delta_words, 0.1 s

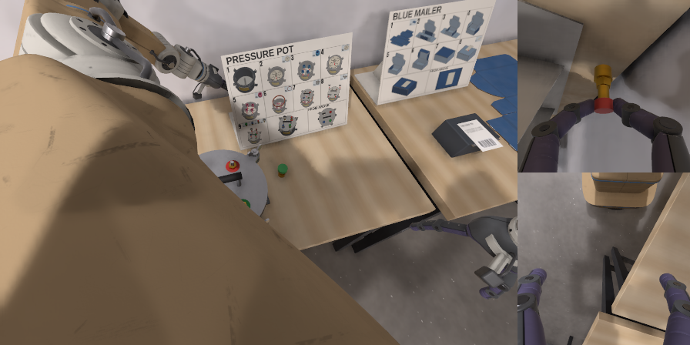R 368 454 73, 0 100 0, -57 0 82, 126, tips 0 -74 146, 0 74 147. L -104 564 689, 49 74 45, -68 0 74, 15, tips 0 16 145, 0 -15 146. Base. Head 55 60. Camera 652, 0 87 50, 100 0 0

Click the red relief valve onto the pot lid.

R right 0 tipaway 0 L left 21 up 13 near 19 tipaway 0 close 15t500477488i500535480
